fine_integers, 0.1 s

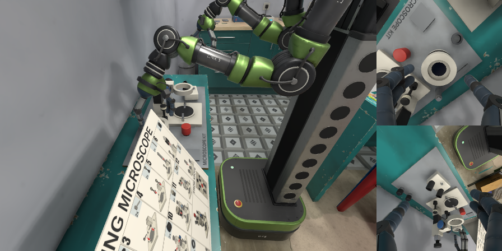R 392 -264 1024, 17 30 -94, -87 49 0, 109, tips 0 -64 146, 12 63 146, -12 63 147. L 540 200 926, 0 0 -100, 76 65 0, 90, tips 0 54 146, 12 -52 147, -12 -52 147. Base. Camera 394 696 1279, 6 -78 -62, -100 -6 -2
39161,-26422,102362,-14298,24448,2510,10922,0,-6361,14553,1151,6264,14647,-1152,6279,14682,54027,20050,92631,13112,28531,41,8978,0,5450,14558,1151,-5230,14691,-1152,-5247,14703,0,0,0

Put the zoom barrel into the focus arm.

39145,-26418,102363,-14297,24447,2514,10933,0,-6387,14547,1151,6258,14696,-1151,6316,14700,54027,20070,92068,13111,28530,43,8987,0,5386,14484,1152,-5342,14705,-1152,-5267,14697,12,-16,-4
